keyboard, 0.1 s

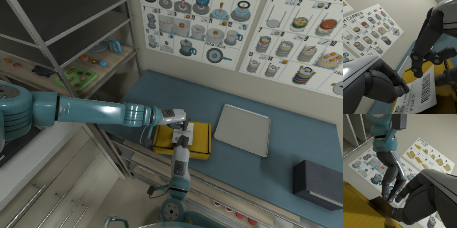R 41 526 282, 19 47 86, 10 -88 46, 7, tips 15 31 124, 15 62 125, 7 43 74. L 47 532 349, 36 92 13, -87 39 -31, 0, tips 13 -50 121, 21 -46 123, 5 -50 124. Base. Head 0 52. Camera 621, 0 79 62, 100 0 0

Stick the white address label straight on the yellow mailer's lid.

R> x1 thumb 0 1 0 L> f5 s1
